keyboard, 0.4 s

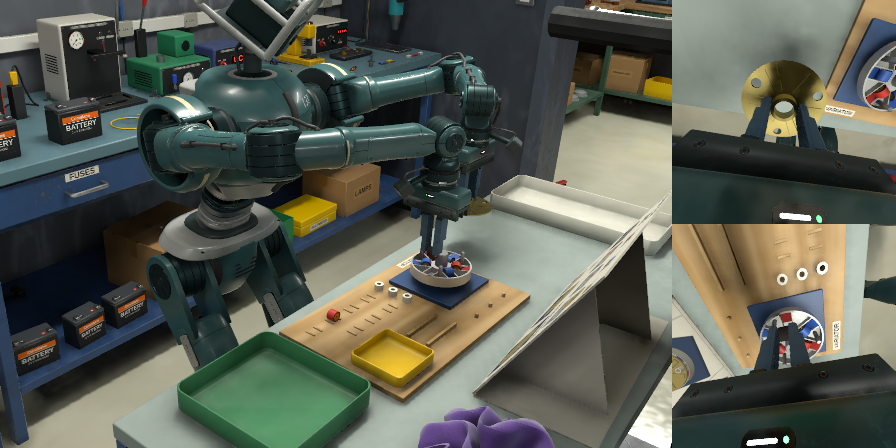R 198 581 1161, 0 100 0, -76 0 65, 14. L 296 573 1376, 0 100 0, -65 0 -76, 34. Base. Camera 1575, 2 42 91, 100 -4 0

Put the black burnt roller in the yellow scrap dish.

R> a32 f1 s78 x14 L> x34
